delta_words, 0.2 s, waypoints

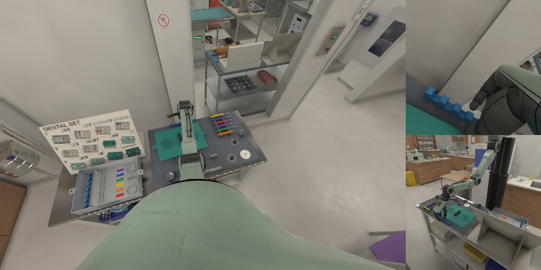R -140 805 683, 2 100 -5, -23 5 97, 14, tips 19 33 148, 21 79 150, 7 52 90, -13 48 79. Base. Camera 1699, 0 82 57, 100 0 0

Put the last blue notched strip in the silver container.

R down 2 close 7t500507500i500495500m500500500r500500500
